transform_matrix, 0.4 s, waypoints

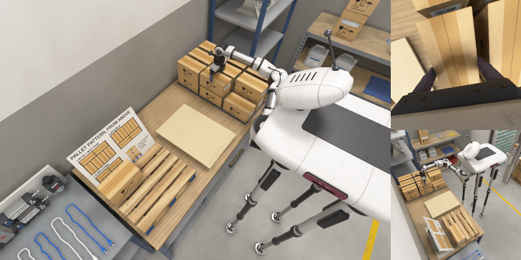R 722 -320 1080, 9 -1 -100, -4 -100 1, 95. Base. Camera 157 653 2081, 34 -45 -83, -80 -61 0
matrix: 0.995 -0.044 0.088 0.722 -0.043 -0.999 -0.015 -0.320 0.089 0.011 -0.996 1.080; gripper: 0.095
base: 0.000 0.000 0.000

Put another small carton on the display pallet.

matrix: 0.966 0.245 0.085 0.710 0.245 -0.970 0.012 -0.168 0.086 0.009 -0.996 1.100; gripper: 0.090
